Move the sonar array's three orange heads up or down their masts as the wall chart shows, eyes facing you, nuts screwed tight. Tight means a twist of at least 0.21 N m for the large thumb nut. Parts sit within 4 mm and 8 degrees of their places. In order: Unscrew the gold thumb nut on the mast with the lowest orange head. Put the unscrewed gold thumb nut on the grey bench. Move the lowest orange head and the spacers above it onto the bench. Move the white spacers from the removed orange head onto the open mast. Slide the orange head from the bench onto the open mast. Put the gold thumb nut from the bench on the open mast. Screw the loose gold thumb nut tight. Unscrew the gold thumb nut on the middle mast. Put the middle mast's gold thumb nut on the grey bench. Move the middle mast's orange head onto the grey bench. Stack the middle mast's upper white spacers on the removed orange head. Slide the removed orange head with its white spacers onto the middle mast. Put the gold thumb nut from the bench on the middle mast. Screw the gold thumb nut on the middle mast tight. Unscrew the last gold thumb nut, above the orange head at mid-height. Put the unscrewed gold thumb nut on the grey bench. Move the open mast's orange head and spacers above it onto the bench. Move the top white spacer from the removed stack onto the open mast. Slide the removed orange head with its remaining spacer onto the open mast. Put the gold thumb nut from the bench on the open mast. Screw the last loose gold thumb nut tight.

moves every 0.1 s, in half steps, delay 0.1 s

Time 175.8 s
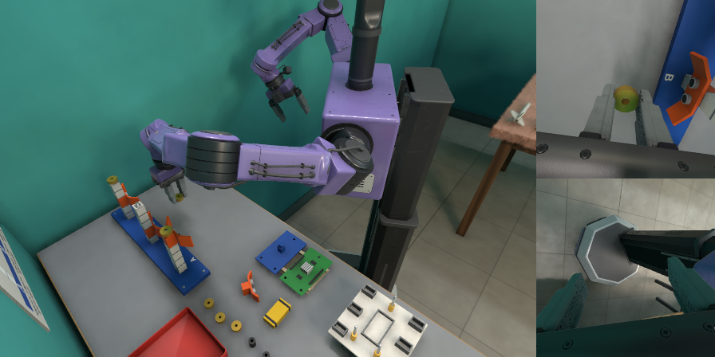C540 R519645510548587490580452465094e553575569 L424660425499600500430500429027e472582362

L488398488500482498500e521460498
L481428480500460500500e516468503
L478458477498422500500e514468511
L476474475500390500500e515466517
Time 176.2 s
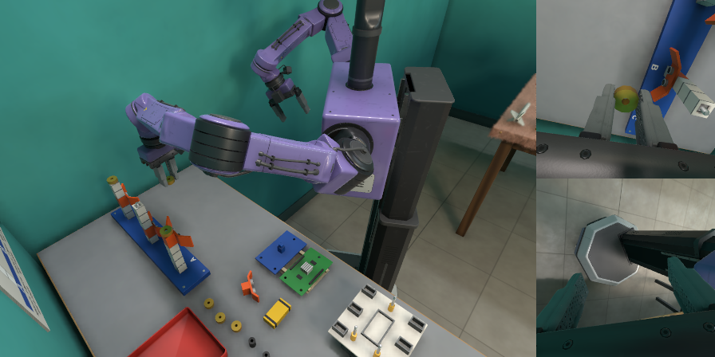C540 R519645510548587490580452465094e553575569 L421644423500600500441500420027e476574361

L474482475500370500500e514464521
L473488472500364500500e514468523
L469492470500362500500e511470527
L468496467500360500500e509474528
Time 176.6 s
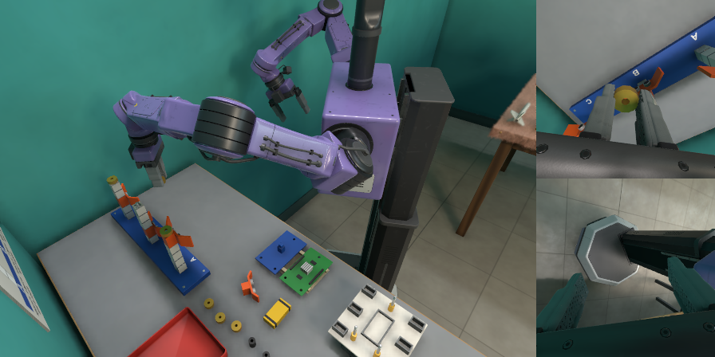C540 R519645510548587490580452465094e553575569 L417641418500600500513500401027e479568365

L464498465500360500500e508476530
L464498465500360502500e506480534
L464500465500360502500e503484535
L466498465500360502500e503488535
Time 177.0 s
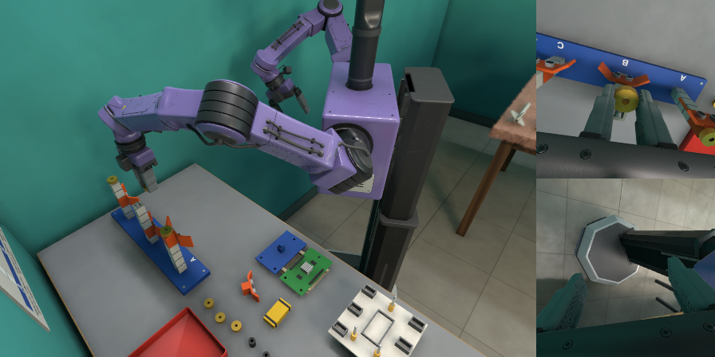C540 R519645510548587490580452465094e553575569 L411641412500600500583500445027e480564370

L466500465500362500500e499492536
L468502465500368500500e497496536
L473512472500394500500
L481522480500426502500
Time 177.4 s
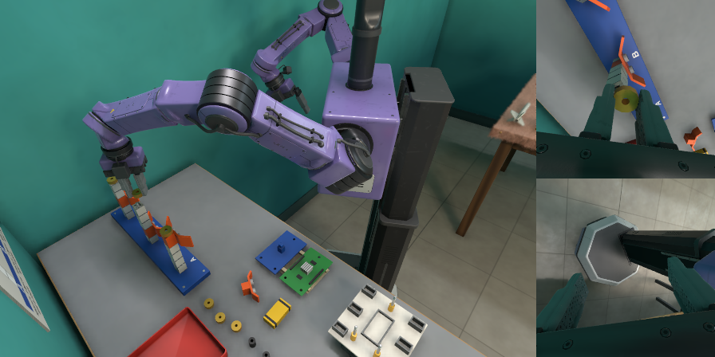C540 R519645510548587490580452465094e553575569 L405641406500600500597500524027e480563376

L490520490500462502500
L497510495500484502500
hold
hold
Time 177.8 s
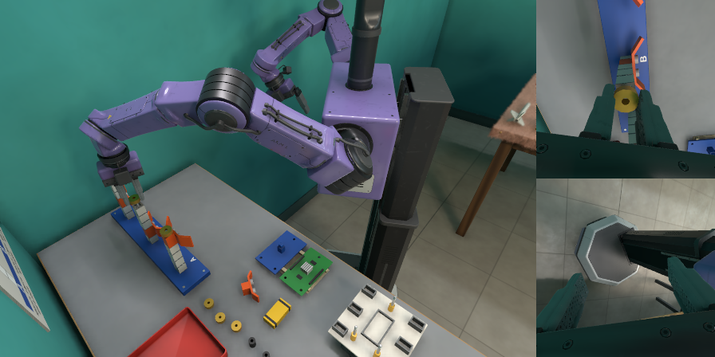C540 R519645510548587490580452465094e553575569 L403644404499600500588500547027e479563379

hold
L500504500
L500510498
L502514498
L502514498500508498500
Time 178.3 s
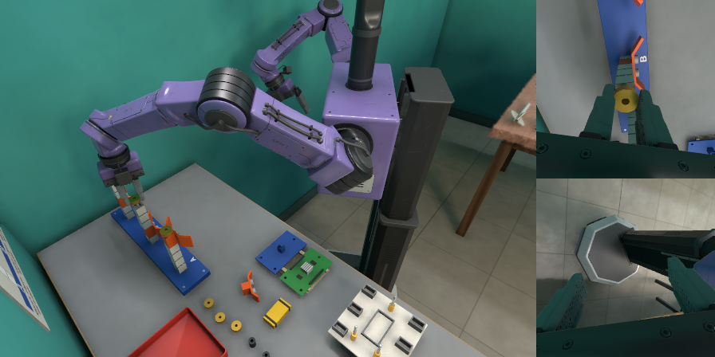C540 R519645510548587490580452465094e553575569 L403644404499600500588501547027e479563379

L502510500500548498500
L500508500500596500500
L500502502500630500500
L498502502500644500500
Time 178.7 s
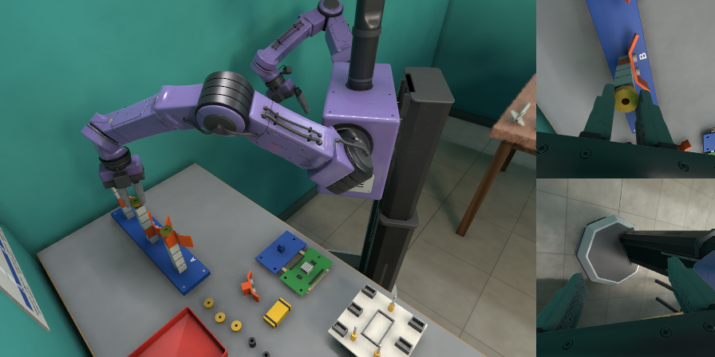C540 R519645510548587490580452465094e553575569 L403646404500600500597500525027e478565377

L498502502500648500500e490528457
L498502502500648500500
L498502502500648500500
L498502502500646500500e489534461
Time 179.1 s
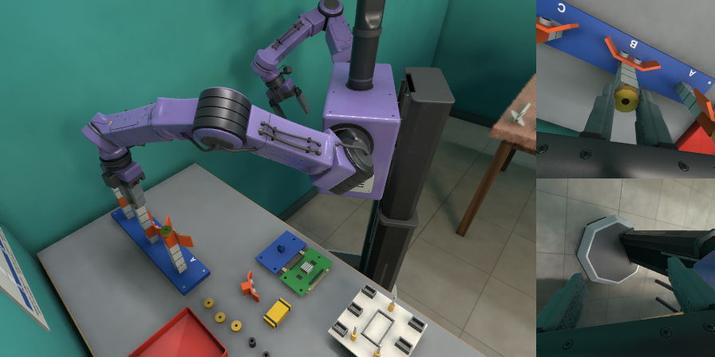C540 R519645510548587490580452465094e553575569 L404646404500600500581500441027e477569371

L498502502500648500500
L496502501500648500500
L496502501500648498500
L495502503500646498500e490538476
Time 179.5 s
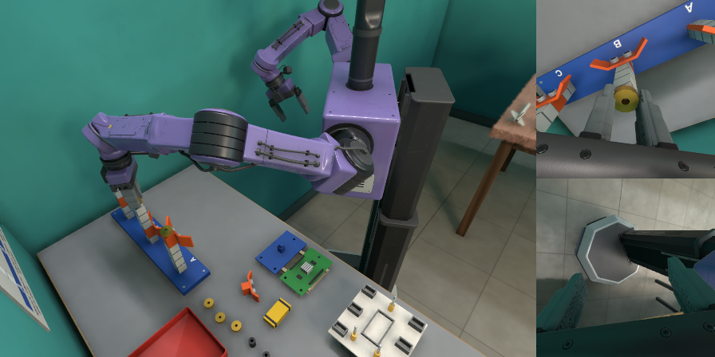C540 R519645509548587490580452465094e553575569 L404646404500600500506500400027e475574364

L495502503500646500500
L495502503502648500500
L495502503502648500500e494536480
L495502503502648500500
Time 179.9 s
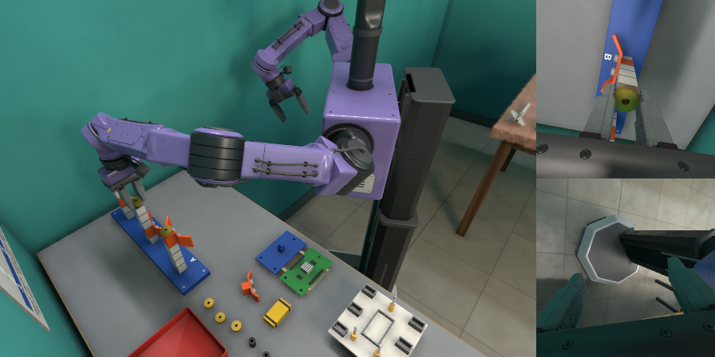C540 R519645509548587490580452465094e553575569 L404646404500600500427500432027e474580361

L497502504502646500500
L497502504500648500500e492534486
L497502504500648500500
L497502504502648500500
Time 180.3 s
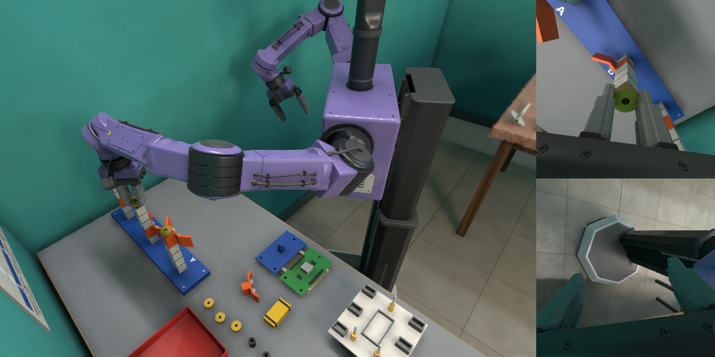C540 R519645510548587490580452465094e553575569 L403646404500600499401500514027e473585358

L497502504502648500500
L497502504500648500500e496532491
L497502504500648500500
L497502504500646500500
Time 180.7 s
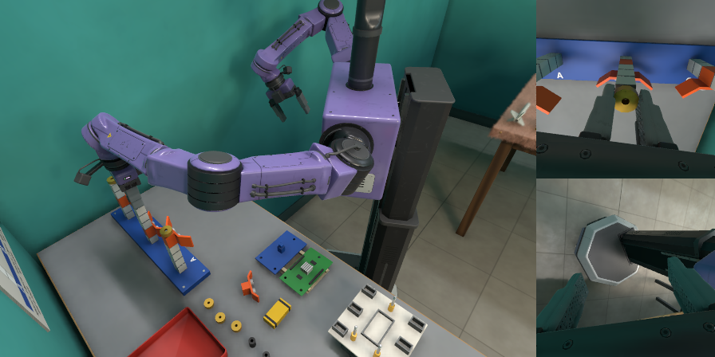C540 R519645510548587490580452465094e553575569 L403646404500600500448500586027e472590356

L497502504500646500500e494530497
L497502504500640500500
L498502502500600500500
hold
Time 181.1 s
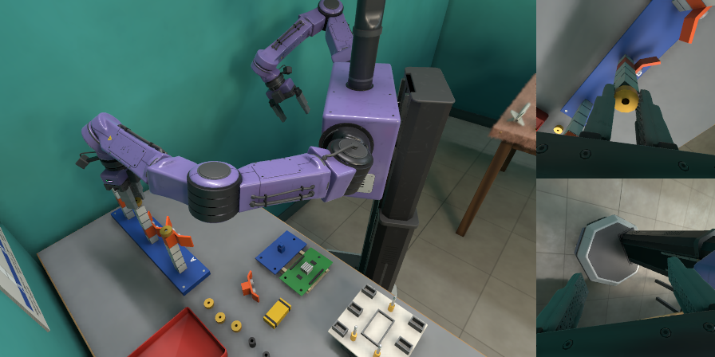C540 R519645510548587490580452465094e553575569 L403646404500600500532500595027e471595355

hold
hold
hold
L498500500
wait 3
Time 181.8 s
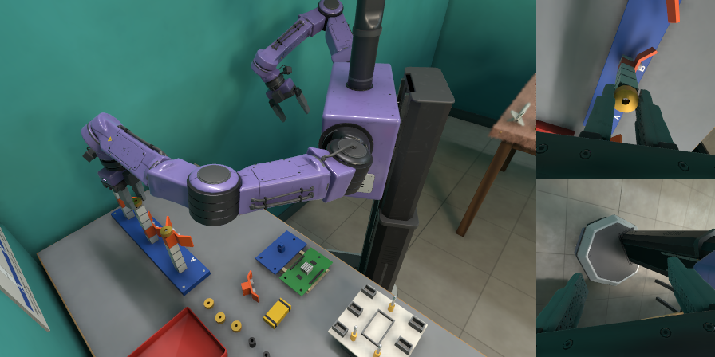C540 R519645510548587490580452465094e553575569 L403646404500600500553500585027e471596355

L498502502500452500511
L498502502500402500500
L498502502500364500500e503476505
L500500502500354500500
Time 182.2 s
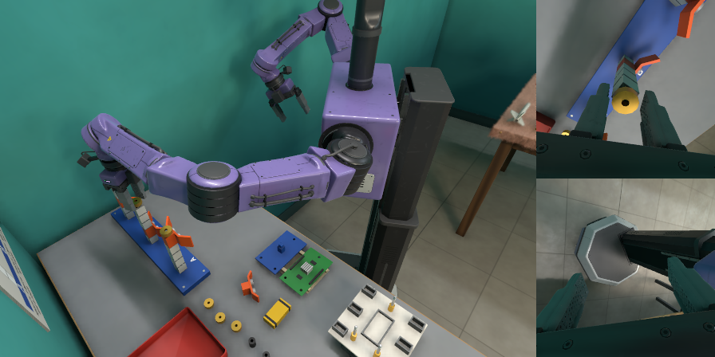C540 R519645510548587490580452465094e553575569 L403647404500600500521500598038e471595355

L500498500500354500500
L500498500500354500500e504470509
L500498500500354500500
L500500500500354500500e504474509
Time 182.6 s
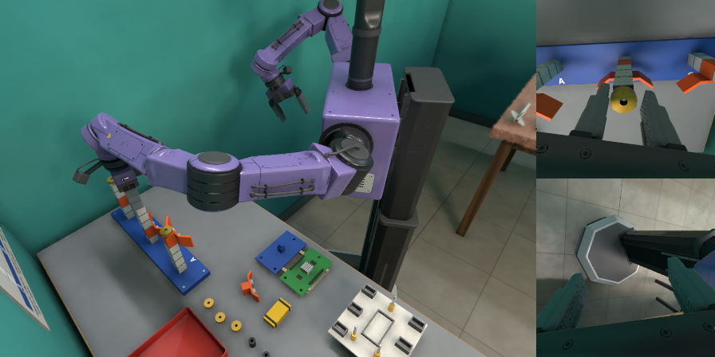C540 R519645510548587490580452465094e553575569 L403647404500600500438500578038e472590356

L500500500500354500500
L500500500500354500500e506474509
L500498500500354500500
L500498500500354500500
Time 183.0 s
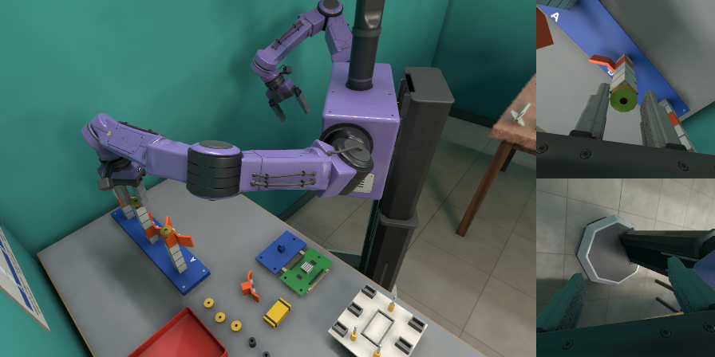C540 R519645510548587490580452465094e553575569 L403647405500600500400500501038e473585358

L500498500500354500500e507470516
L500500500500354500500
L500500500500354500500
L500500500500354500500e508468522
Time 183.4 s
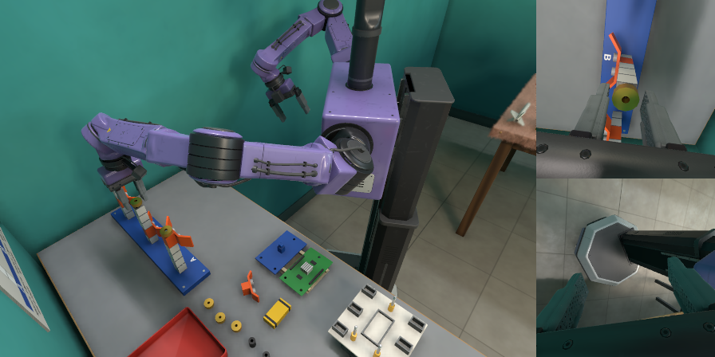C540 R519645510548587490580452465094e553575569 L403647405500600500436500423038e474580361

L502498500502354500500
L502498500502354500500
L500498500500354500500e509470528
L500500500500354500500
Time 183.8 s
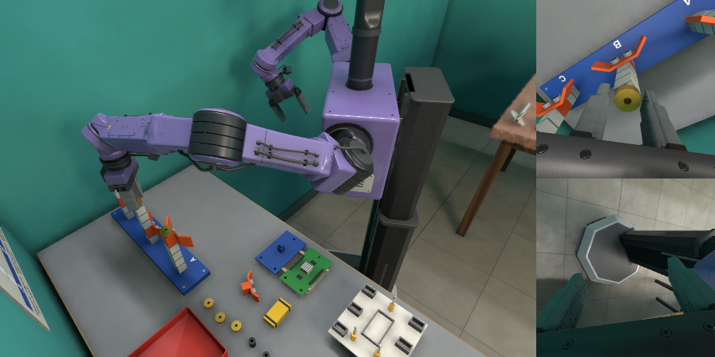C540 R519645510548587490580452465094e553575569 L403647405500600500519500402038e475573365

L500500500500354500500
L500498500500354500500e509472536
L500498500500354500500
L500498500500354500500
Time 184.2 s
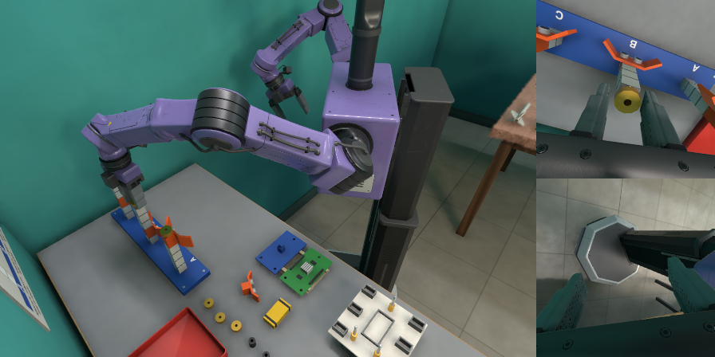C540 R519645510548587490580452465094e553575569 L403646405500600500588500453038e477568371

L500500498500354500500e510476543
L500500500500370500462
L500500500500452500500
L498500500500548502500e497508483
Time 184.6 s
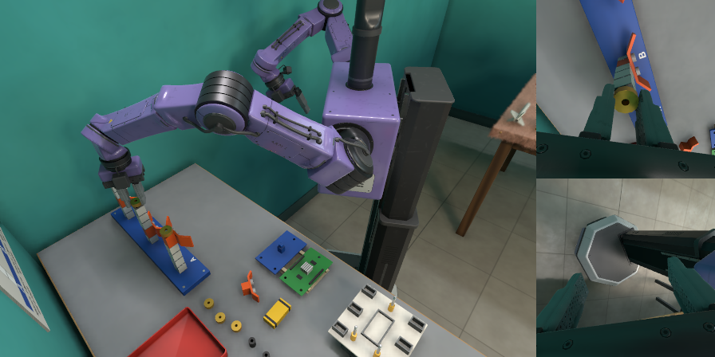C540 R519645510548587490580452465094e553575569 L403646404501600500594499533027e478564379

L498500500500618502500
L498500500500644502500
L498500500502648500500e491526453
L496500501502650500500
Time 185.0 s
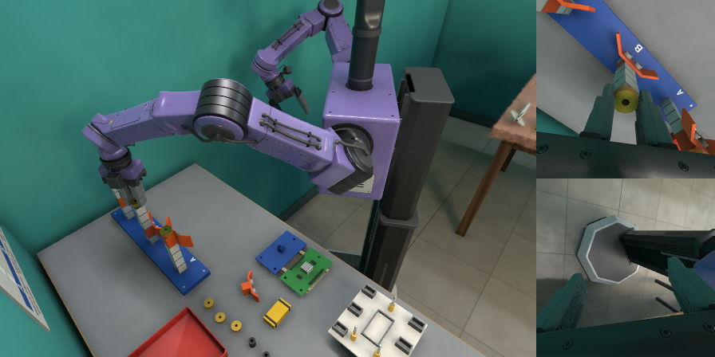C540 R519645510548587490580452465094e553575569 L404646404500600499596500472027e478566375

L496500501502650500500e488534455
L496500501502650500500
L496500501502648500500
L496500501502648500500e490534466
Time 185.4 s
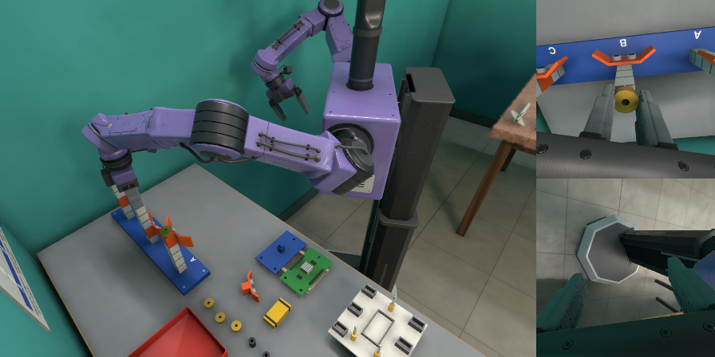C540 R519645510548587490580452465094e553575569 L404647404500600499539499408027e476571368

L496500501502650500500
L496500501502650500500
L495500503502650500500e493538474
L495500503502648500500
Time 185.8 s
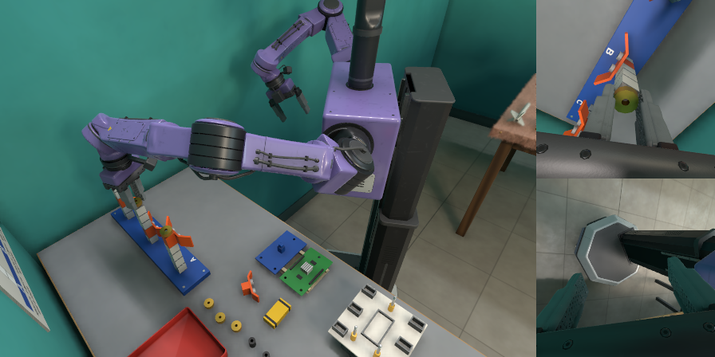C540 R519645509548587490580452465094e553575569 L404647404500600499453500412027e475576363

L495500503502648500500
L495500503502650500500e491536482
L495500503500650500500
L497500504500650500500
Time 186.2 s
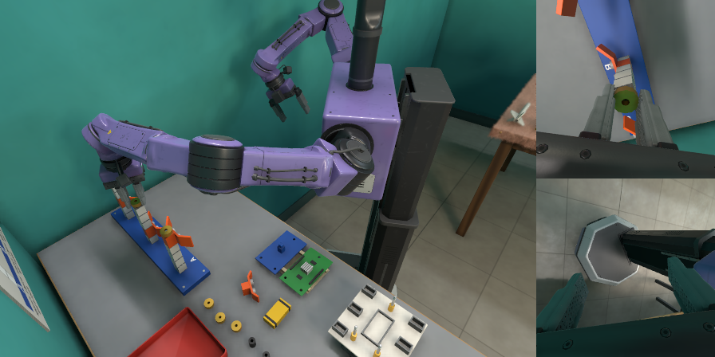C540 R519645509548587490580452465094e553575569 L404647404500600500402500480027e473582359

L497500504500648500500e492534488
L497500504500648500500
L497500504500650498500
L497500504500650498500e495530495
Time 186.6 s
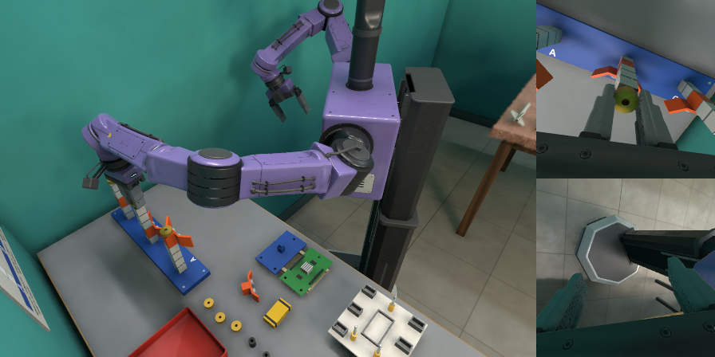C540 R519645509548587490580452465094e553575569 L403647404500600500422500563027e472588357

L497500504500650500500
L497500504500648500500
L497500504500648500500e494530497
L498500502500640500500
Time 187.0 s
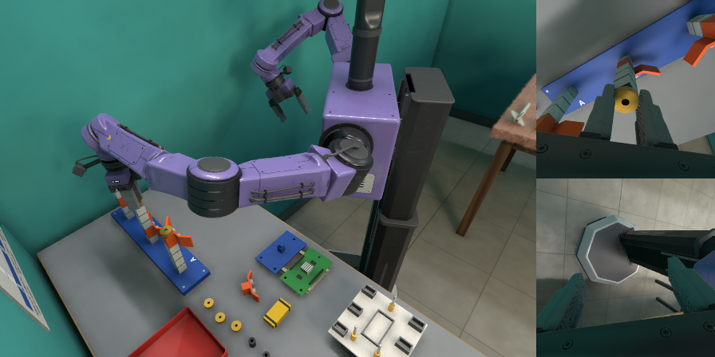C540 R519645509548587490580452465094e553575569 L403647404500600500500500600027e472592356

L498500502502600500500
L498500502502554500500
hold
hold
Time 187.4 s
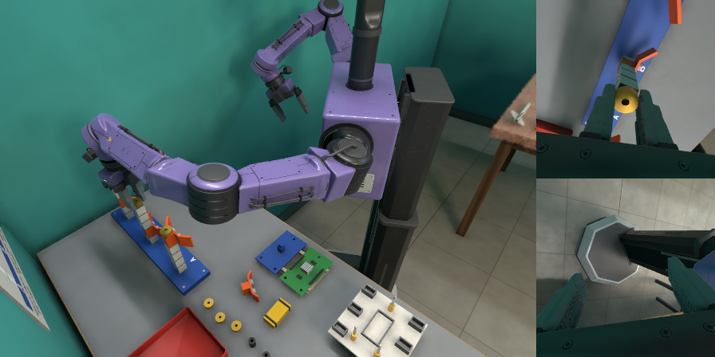C540 R519645510548587490580452465094e553575569 L403647404500600500552500586027e471596355

hold
L500500500500500500500
hold
hold
hold
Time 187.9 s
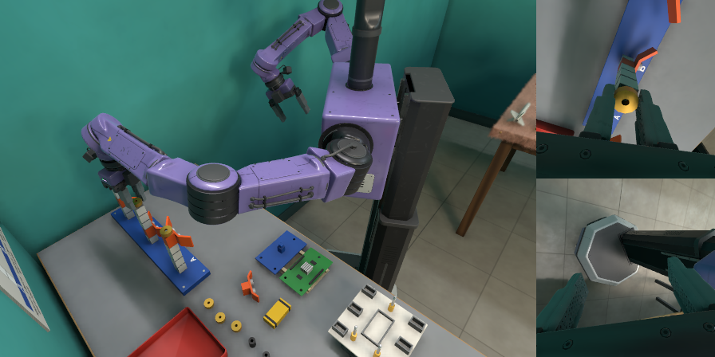C540 R519645510548587490580452465094e553575569 L403647404500600500552500585027e471596355

L498500502500452500511
L498500502500404500500
L498498502500364500500e503474507
L500498500500356500500
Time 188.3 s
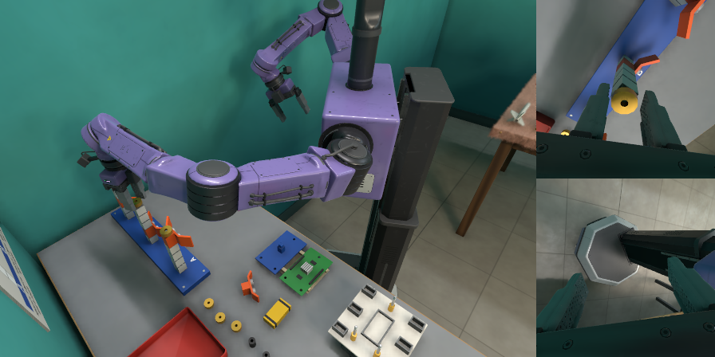C540 R519645510548587490580452465094e553575569 L403647405500600500521500598038e471594356

L500498500500354500500
L500500498500354502500e505472505
L500500500500354502500
L500500500500354500500
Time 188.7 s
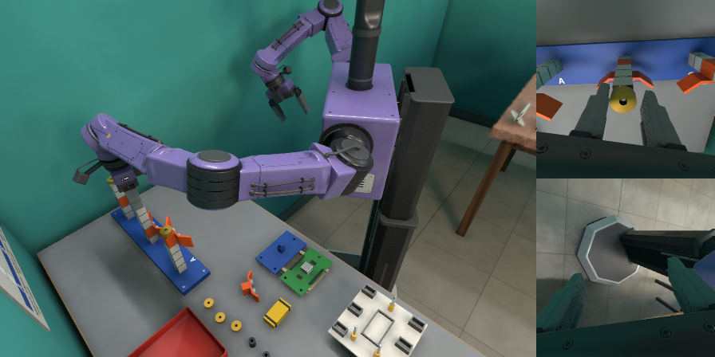C540 R519645510548587490580452465094e553575569 L403647404500600500438500578038e472589357

L500498500500354500500e506472509
L500498498500354500500
L502500500500354500500
L500500500500354500500e505472515
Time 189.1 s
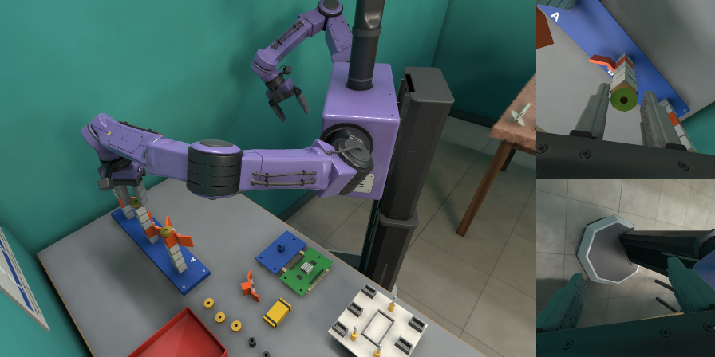C540 R519645510548587490580452465094e553575569 L403647404500600500400500501038e473584358

L500500500500354500500
L500498500500354500500
L500498500500354500500e508468520
L500498500502354500500
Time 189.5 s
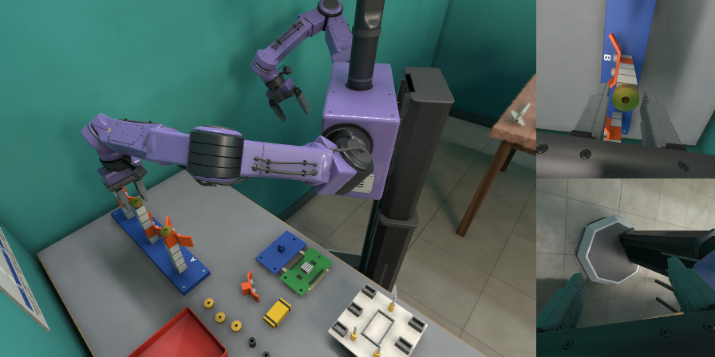C540 R519645510548587490580452465094e553575569 L403647404500600500436500423038e474579361

L500500500500354500500
L500500498500354500500e509470528
L500500500500354500500
L500498500500354500500
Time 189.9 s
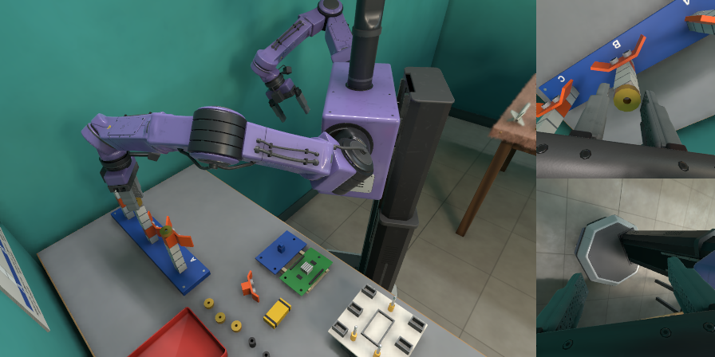C540 R519645510548587490580452465094e553575569 L403647404500600500519500402038e475573366

L500498500500354500500e508472534
L500498500500354500500
L500500500500354500500
L500500500500354500500e511476541
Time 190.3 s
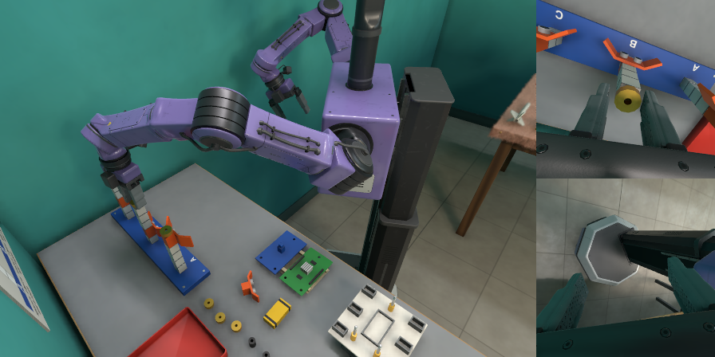C540 R519645510548587490580452465094e553575569 L403647404500600500588500453038e477568372

L500500500500354500500
L500498500500370502462
L500500498500452500500
L498498500500546502500e497506481
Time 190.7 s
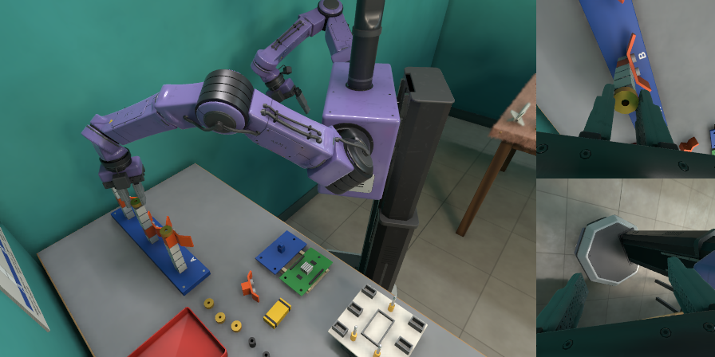C540 R519645510548587490580452465094e553575569 L403647404500600500594500533027e478564380

L498500500500618500500
L498500500500644500500
L498500500500650500500
L496500499500650500500e491528453
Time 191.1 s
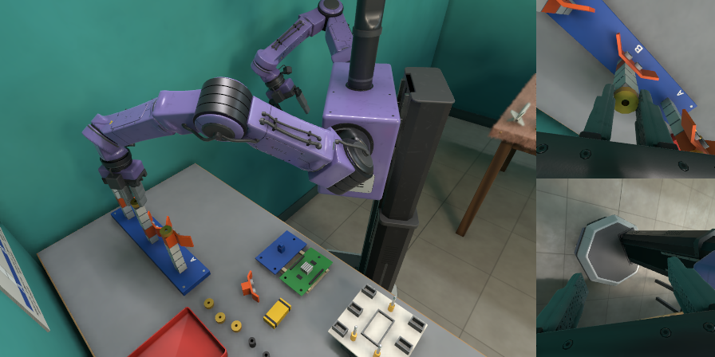C540 R519645510548587490580452465094e553575569 L404647404500600500596500472027e478566376

L496500499500650500500
L496500499502650500500
L496500501502648500500e489536463
L494500501500648500500
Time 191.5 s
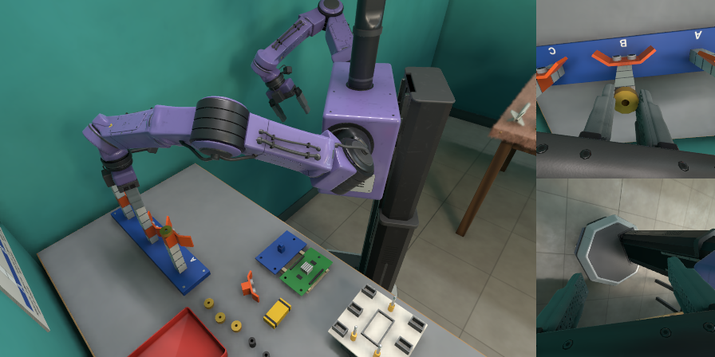C540 R519645510548587490580452465094e553575569 L404647404500600500539500408027e476570369

L494500501500648500500
L494500501502650500500e491536472
L493500503502650500500
L495500503502650500500e491538474
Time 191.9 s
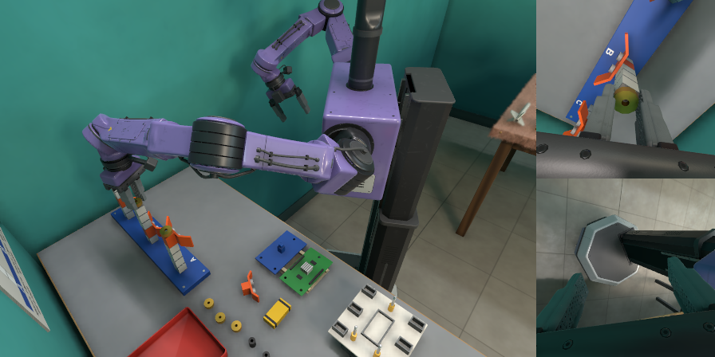C540 R519645510548587490580452465094e553575569 L404647404500600499454500411027e475576363

L495500503502650500500
L495500503502648500500
L495500505502648500500e493536482
L495500505502648500500
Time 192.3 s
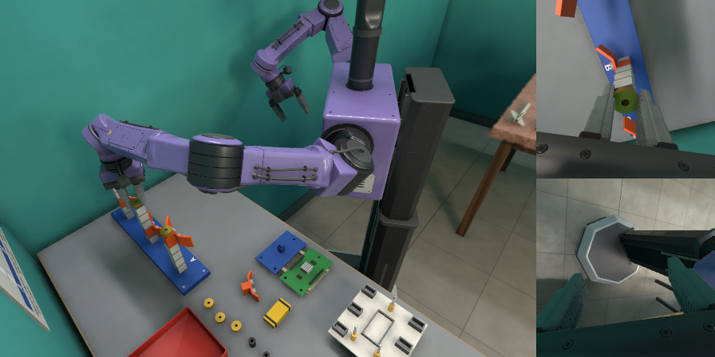C540 R519645509548587490580452465094e553575569 L404647404500600499402500480027e474582359

L497500506502650500500
L497500506500650500500e494534489
L497500506500650500500
L499500504500650500500
